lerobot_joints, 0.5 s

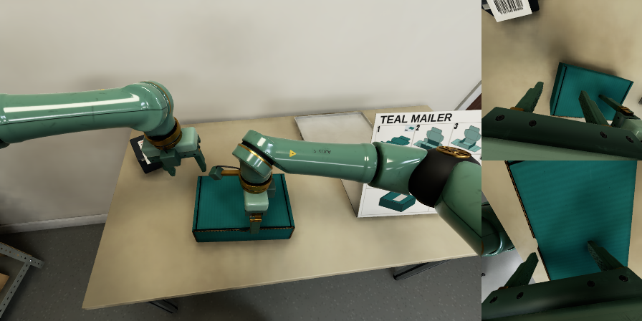R joints 71 18 -89 98 -146 105 135, 403 -29 95, -3 0 -100, 100 5 -3, 96. L joints 90 38 -97 104 104 -84 95, 477 134 170, 10 -14 -98, 6 -99 15, 70. Torso joints 358. Base. Head 0 50. Camera 136 0 610, 64 0 -77, 0 -100 0
{"right_j1.pos": 71.4, "right_j2.pos": 17.7, "right_j3.pos": -88.9, "right_j4.pos": 97.9, "right_j5.pos": -145.7, "right_j6.pos": 105.4, "right_j7.pos": 134.6, "right_grip.pos": 87, "left_j1.pos": 89.9, "left_j2.pos": 38.5, "left_j3.pos": -97.1, "left_j4.pos": 104.4, "left_j5.pos": 104.5, "left_j6.pos": -84.0, "left_j7.pos": 95.5, "left_grip.pos": 63, "t1.pos": 357.6, "forward.pos": 0.0, "left.pos": 0.0, "turn_left.pos": 0.0, "pan.pos": 0.1, "tilt.pos": 50.0}

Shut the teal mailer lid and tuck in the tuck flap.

{"right_j1.pos": 71.8, "right_j2.pos": 17.6, "right_j3.pos": -88.8, "right_j4.pos": 97.9, "right_j5.pos": -145.1, "right_j6.pos": 106.0, "right_j7.pos": 134.4, "right_grip.pos": 87, "left_j1.pos": 89.9, "left_j2.pos": 38.8, "left_j3.pos": -97.5, "left_j4.pos": 105.6, "left_j5.pos": 102.5, "left_j6.pos": -84.2, "left_j7.pos": 95.7, "left_grip.pos": 27, "t1.pos": 357.5, "forward.pos": 0.0, "left.pos": 0.0, "turn_left.pos": 0.0, "pan.pos": 0.1, "tilt.pos": 50.0}
